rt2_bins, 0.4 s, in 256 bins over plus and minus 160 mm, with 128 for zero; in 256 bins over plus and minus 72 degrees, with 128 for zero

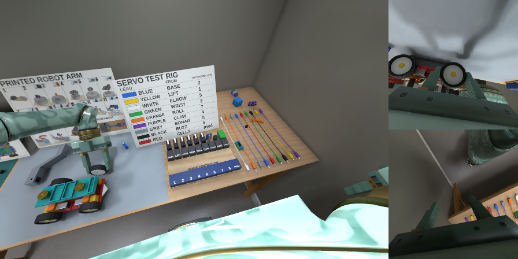R 103 -504 145, 0 0 -100, 30 95 0, 71. L 409 295 49, -71 0 -70, 0 -100 0, 57. Base. Camera 133 -18 537, 60 -15 -78, -24 -97 0

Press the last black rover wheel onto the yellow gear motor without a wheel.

0 128 128 128 128 128 128 90 127 129 127 128 128 128 144 128 128 128
